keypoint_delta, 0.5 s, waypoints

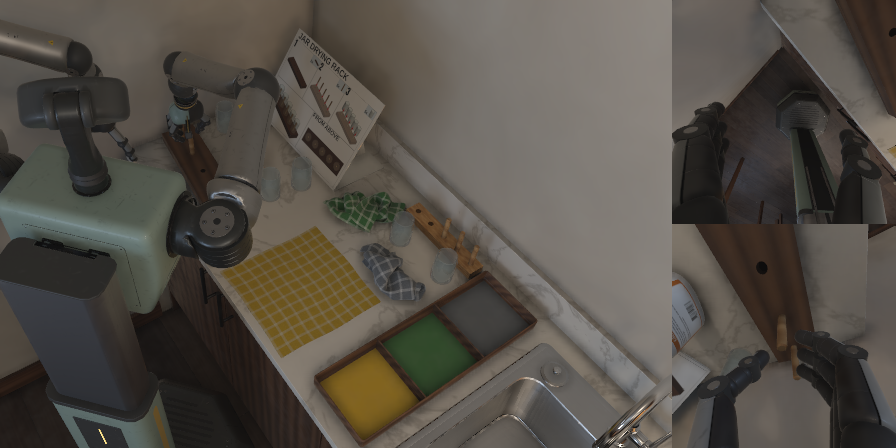R -325 1290 1409, -8 96 29, -96 1 -27, 31, tips 0 -26 145, 23 21 147, 0 23 147, -23 21 146. L -511 1226 1246, 0 100 0, 97 0 -22, 126, tips 0 76 145, 23 -74 147, 0 -74 147, -23 -74 147. Base. Camera 2320, 6 76 64, 100 -8 0

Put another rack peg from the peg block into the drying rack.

R500482500496500499504500501t500500500i500502500m500501500r500502500 L500500500500500500500500500 B500500500
